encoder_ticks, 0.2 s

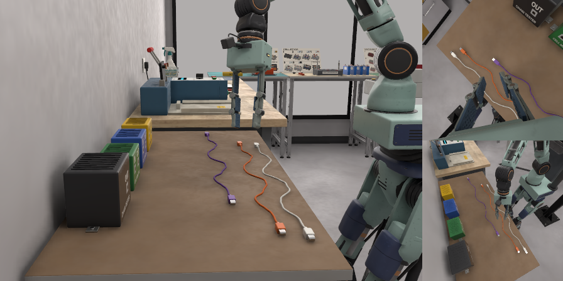R joints 14 26 42 106 -6 44 -33, 483 231 1052, 6 28 -96, 86 -49 -9, 40. Torso joints 405. Base. Camera 607 1280 1244, -4 -97 -23, -100 4 0
2210,2347,2527,3255,1985,2546,1677,40,405,0,0,2048

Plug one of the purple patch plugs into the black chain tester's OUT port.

2224,2411,2548,3239,1965,2516,1579,40,405,0,0,2048
